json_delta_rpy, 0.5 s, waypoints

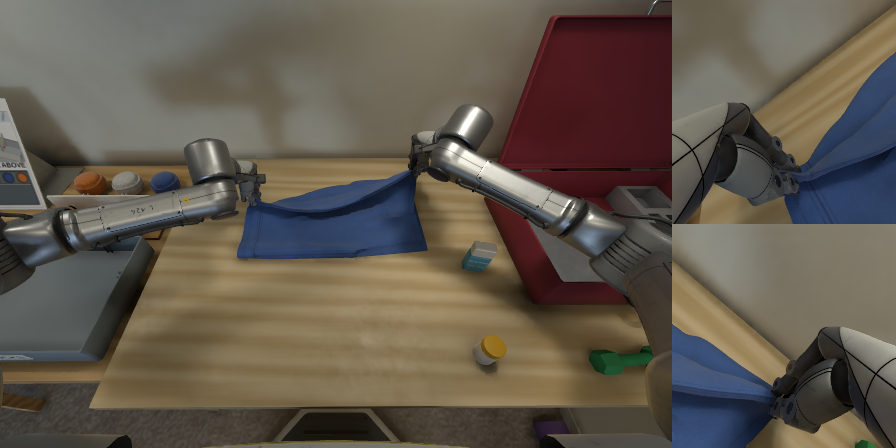R 735 -216 902, 7 2 -100, 99 14 7, 0, tips 17 40 135, 26 53 135, 8 53 136, -12 51 131. L 659 217 868, 0 0 -100, -100 0 0, 0, tips 17 -40 136, 26 -52 135, 8 -54 136, -11 -51 131. Base. Head 0 50. Camera 133 0 1405, 63 0 -77, 0 -100 0

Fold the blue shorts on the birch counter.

{"right": {"position": {"x": 1.4, "y": -1.2, "z": 54.8}, "rotation": {"roll": -1.0, "pitch": 3.8, "yaw": 0.0}, "thumb": {"thumb_x": 6.6, "thumb_y": 46.6, "thumb_z": -27.8}, "index": {"index_x": -8.5, "index_y": -26.9, "index_z": -15.8}, "middle": {"middle_x": -3.2, "middle_y": -14.9, "middle_z": -8.6}, "ring": {"ring_x": 0.0, "ring_y": 0.2, "ring_z": 0.0}}, "left": {"position": {"x": -10.4, "y": 1.2, "z": 27.2}, "rotation": {"roll": 0.0, "pitch": 2.6, "yaw": 0.1}, "thumb": {"thumb_x": 8.0, "thumb_y": -49.9, "thumb_z": -29.4}, "index": {"index_x": -8.4, "index_y": 25.1, "index_z": -13.5}, "middle": {"middle_x": -3.2, "middle_y": 15.1, "middle_z": -8.6}, "ring": {"ring_x": 0.0, "ring_y": 0.1, "ring_z": 0.0}}}
